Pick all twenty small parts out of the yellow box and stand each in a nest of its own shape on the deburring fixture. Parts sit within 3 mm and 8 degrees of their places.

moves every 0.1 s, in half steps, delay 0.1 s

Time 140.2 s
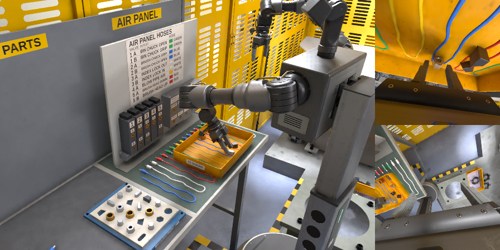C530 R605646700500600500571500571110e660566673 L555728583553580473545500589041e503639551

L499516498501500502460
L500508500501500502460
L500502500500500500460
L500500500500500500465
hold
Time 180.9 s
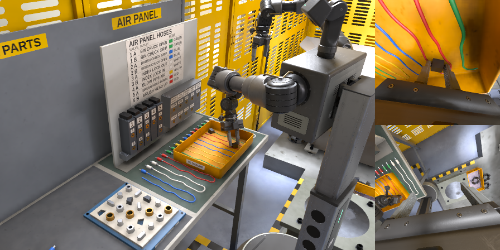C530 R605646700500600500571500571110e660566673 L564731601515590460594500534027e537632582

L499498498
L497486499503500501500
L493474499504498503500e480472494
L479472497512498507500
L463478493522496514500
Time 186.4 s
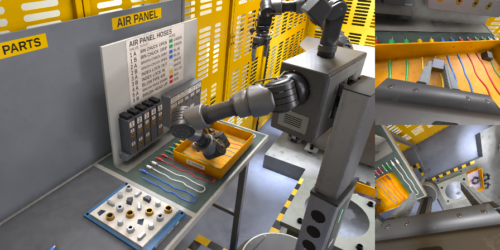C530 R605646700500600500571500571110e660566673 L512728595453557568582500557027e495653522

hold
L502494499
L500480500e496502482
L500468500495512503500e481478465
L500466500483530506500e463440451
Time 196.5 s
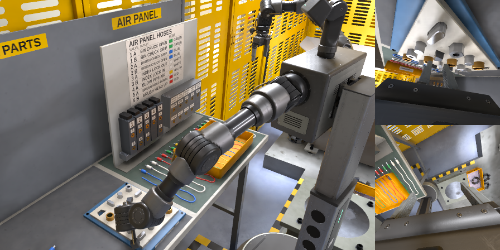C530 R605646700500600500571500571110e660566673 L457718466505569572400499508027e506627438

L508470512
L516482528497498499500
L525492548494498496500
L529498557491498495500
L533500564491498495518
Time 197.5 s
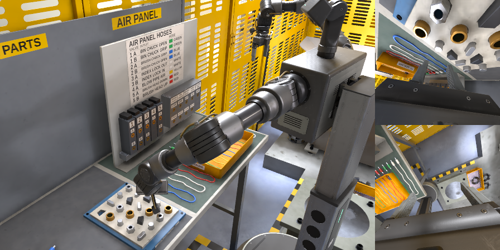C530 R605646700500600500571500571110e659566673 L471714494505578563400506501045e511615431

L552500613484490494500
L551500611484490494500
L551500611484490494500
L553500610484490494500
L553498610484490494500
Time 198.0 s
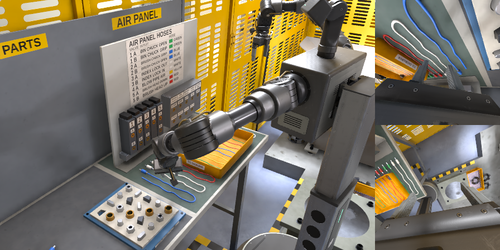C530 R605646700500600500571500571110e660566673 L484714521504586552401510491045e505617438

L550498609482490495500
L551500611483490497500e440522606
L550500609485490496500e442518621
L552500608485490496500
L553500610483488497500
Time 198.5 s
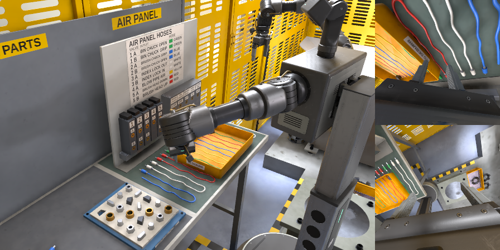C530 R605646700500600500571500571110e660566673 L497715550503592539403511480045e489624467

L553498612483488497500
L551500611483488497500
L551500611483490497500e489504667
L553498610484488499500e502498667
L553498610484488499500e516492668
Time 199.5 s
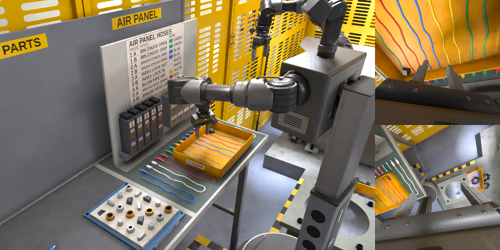C530 R605646700500600500571500571110e660566673 L521714601501599514409507460045e492626537

L552500608485490501500
L552504608486488502500e605492627
L549512603487488502500
L543526590492492502500
L533538569494496501500
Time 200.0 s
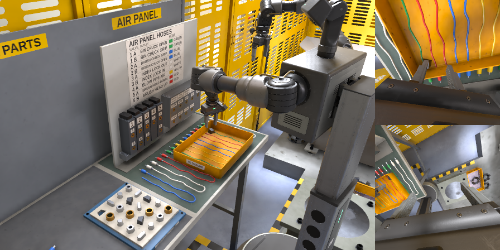C530 R605646700500600500571500571110e660566673 L534716627500600501413501451045e516626569

L516542539
L502534514
L496520500
L496508497503500501500
hold
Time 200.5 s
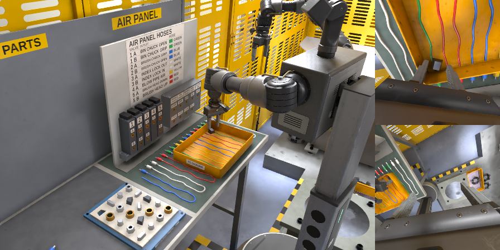C530 R605646700500600500571500571110e660566673 L537723634500600500413500450045e531631579

hold
L502514499
L501528497
L500538496
L499538498
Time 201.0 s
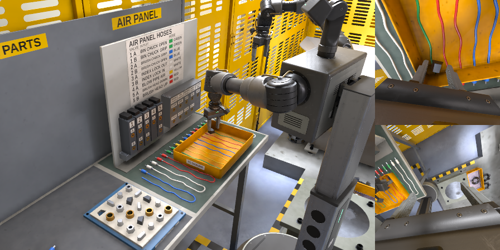C530 R605646700500600500571500571110e660566673 L538727634500600500413500450045e531633578

L499532498
L500520500500500500481
hold
hold
L500500500
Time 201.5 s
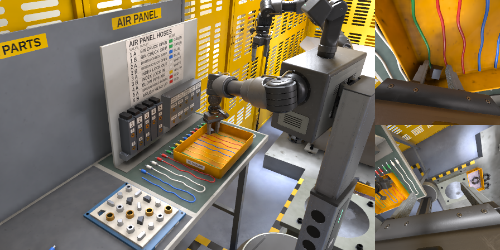C530 R605646700500600500571500571110e660566673 L538732633500600500413500450035e534637579

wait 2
L500500500500500500496
hold
L501500497
L504502489
L508502476
L514502460
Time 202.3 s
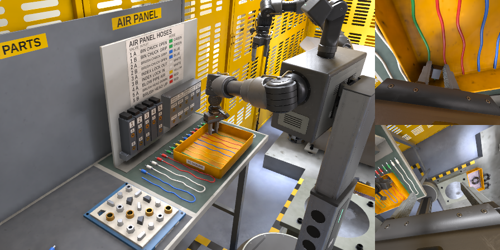C530 R605646700500600500571500571110e660566673 L538732632500600500413500450029e533637578

L517502448
L516502450e457500470
L513500463499500498510
L508500479
hold
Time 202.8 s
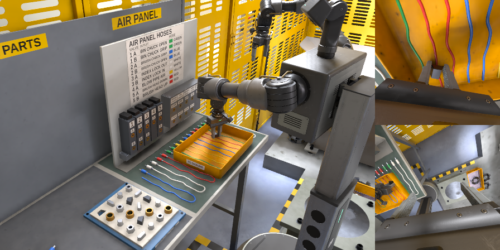C530 R605646700500600500571500571110e660566673 L541732623500600500413500450030e523637572

hold
L500498500
L500488500
L500476500500504500500
L500470500504522494500
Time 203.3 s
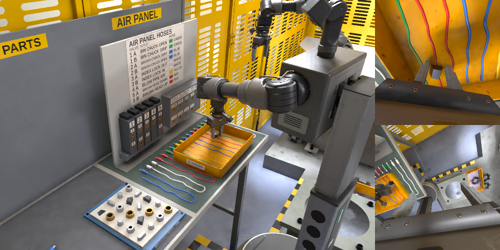C530 R605646700500600500571500571110e660566673 L542731622500600500413500450039e522637571

L500472500509546487500
L499478498516566483500
L499482498522574481503
L497484499524578482500e454482460
L496484502527578483500e459482460
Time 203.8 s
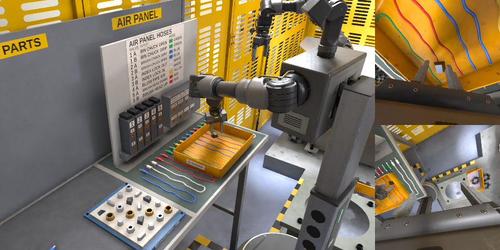C530 R605646700500600500571500571110e660566673 L542725622514599508401514494042e513633565

L499484503531578485500e462484463
L500484504535578485500e464490462
L498486505539576488500e468490462
L495488507540574492500
L495494507541568494500
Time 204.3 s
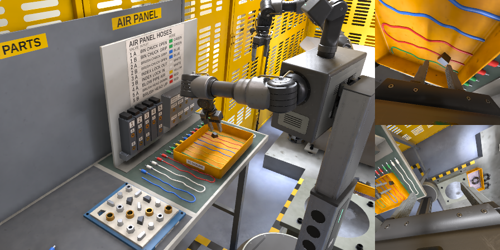C530 R605646700500600500571500571110e660566673 L541722623534592519421517559042e505629557

L494500510538558495500
L496506506530542497500
L496506506519526498500
L499502503511512499500
L500500500
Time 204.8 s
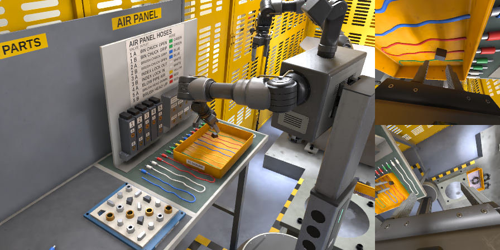C530 R605646700500600500571500571110e660566673 L540722625545585526449501586042e502630552

hold
hold
L500500500
L499508503
L500522504497500499500
L500534504
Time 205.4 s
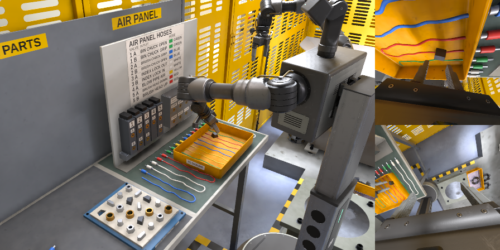C530 R605646700500600500571500571110e660566673 L540722625545585527450499586042e502631552

L499538503
L498532501
L500524500
L499514498500500500460
L500506500500500500460
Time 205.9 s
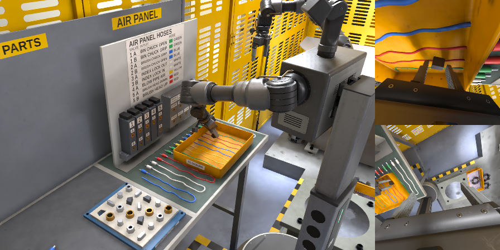C530 R605646700500600500571500571110e660566673 L540730626546585526450501586042e505636554

L500500500500500500460
L502500499500500500462
hold
hold
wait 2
L499494498
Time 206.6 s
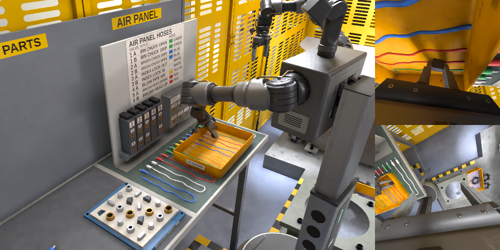C530 R605646700500600500571500571110e660566673 L540731626546585526450501586027e505637554

L499482498
L502472486490492498500
L505470464472478493500
L511476444454466491500
L512484432440458491500e502478514
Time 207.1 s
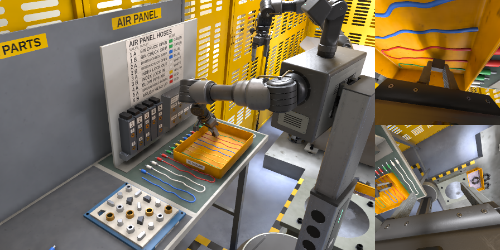C530 R605646700500600500571500571110e660566673 L540726621546586521442512581027e503634553

L513488430435454493500
L512492428432452497500
L513494425432452501500
L513496425433452503500
L513498425433454508500
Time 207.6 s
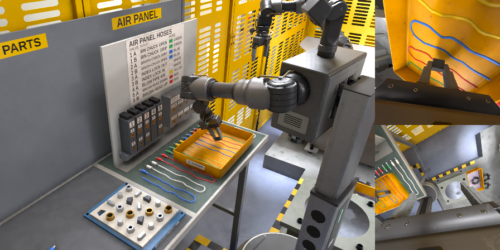C530 R605646700500600500571500571110e660566673 L543724604546588491419546536027e504631556

L513500425432454510500e525504530
L514500427432454515500e527496534
L514500427432454519500e530492535
L514500427433456523500e530492535
L513500425433458527500e532498535
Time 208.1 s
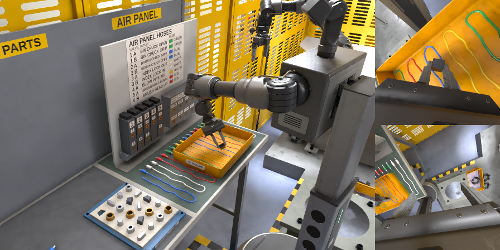C530 R605646700500600500571500571110e660566673 L546724586545580461411539477027e510631562

L512502428438462528500e531506532
L510502433444468527500e530510526
L507506446458478523500e524510517
L505510464477488513500e510512506
L503512483491496504500e506512499
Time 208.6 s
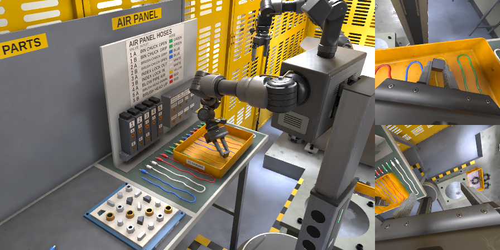C530 R605646700500600500571500571110e660566673 L548725571543567439417502444027e517632568

L501508493e503506501
hold
hold
hold
L500504500
L499510498
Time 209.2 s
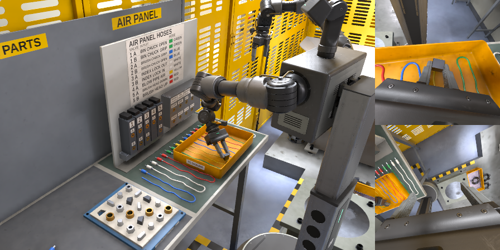C530 R605646700500600500571500571110e660566673 L549727569543566438418500443027e517634568

L499512498
L499510498500500500510
L500506500500500500508
hold
hold
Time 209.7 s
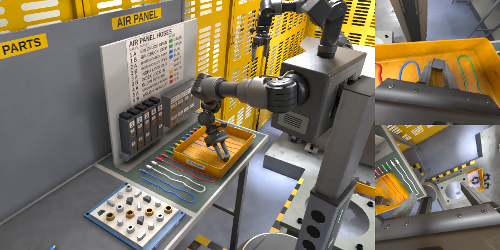C530 R605646700500600500571500571110e660566673 L548729569543566439418500443030e518636569

L500496500
L500486500
L500476500502502499500
L499468498515510490500
L499466498530518479500
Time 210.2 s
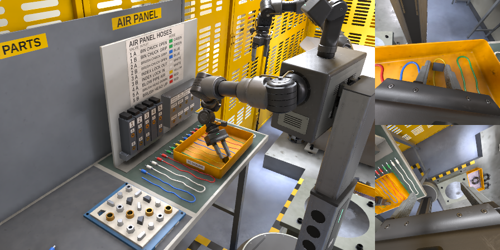C530 R605646700500600500571500571110e660566673 L548727569543566439418500443035e517634568

L497468499545526469500
L498476501553534463497
L496480502561538464500
L495482503563540465500e443466432
L494482505565540469500e448466427
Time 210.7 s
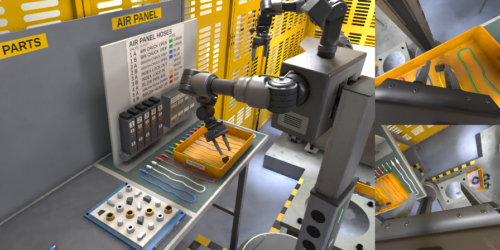C530 R605646700500600500571500571110e660566673 L548720569547575454412537471032e503625555

L491484504564542472500e456470430
L490490507565542478500
L486494507566544480500
L485500510567544483500
L486506507566544486500
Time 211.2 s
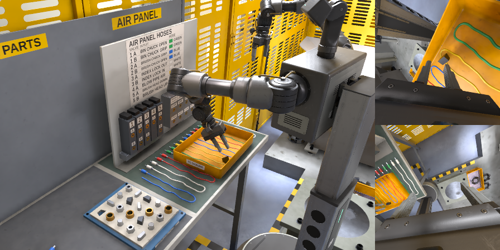C530 R605646700500600500571500571110e660566673 L545717571554582482425556535032e491619536

L490510507562540490500
L493512503555536494500e482524440
L495510503541526498500e487524451
L498508501526516499500
L500506500513508500500
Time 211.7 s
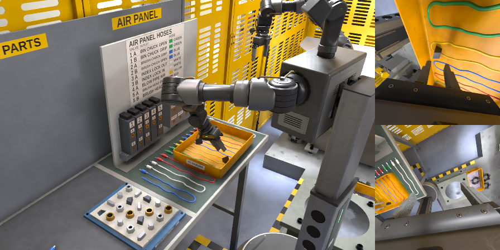C530 R605646700500600500571500571110e660566673 L543719572557582502444537574032e487622524

hold
hold
hold
hold
L507514488499492498500
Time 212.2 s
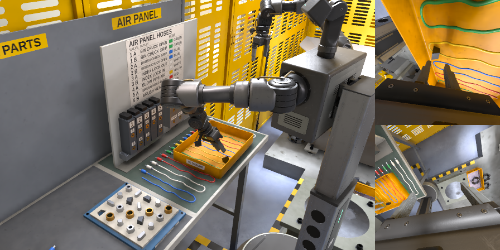C530 R605646700500600500571500571110e660566673 L543720572557582505446533578032e487623522

L513530476499486498500
L516540473499488498500
L511538481
L508532489500498500500
L505522496
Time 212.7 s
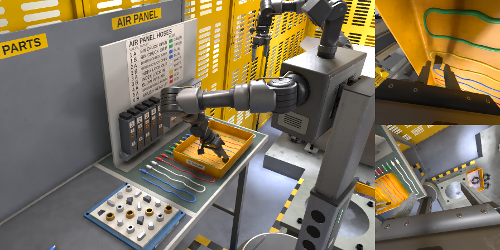C530 R605645700500600500571500571110e660566673 L546727568557581508442534574032e486629518

L502510499
hold
hold
L502500499500500500468
hold
